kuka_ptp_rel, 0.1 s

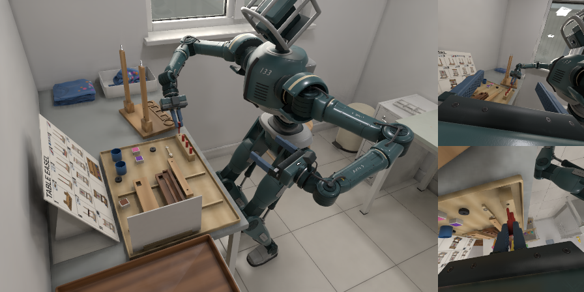R joints 75 61 -88 114 -68 48 -51, 406 -113 97, 0 71 -70, -100 0 0, 10. L joints 87 114 -99 108 8 78 -103, 302 380 302, 34 -93 14, -94 -35 0, 110. Torso joints 356. Base. Camera 779 981 876, -37 -70 -61, -90 42 6

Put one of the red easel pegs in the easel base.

R: PTP_REL {A1 0.40, A2 0.04, A3 -0.31, A4 0.07, A5 0.19, A6 -0.06, A7 0.01}
R: GRIP(0.0)
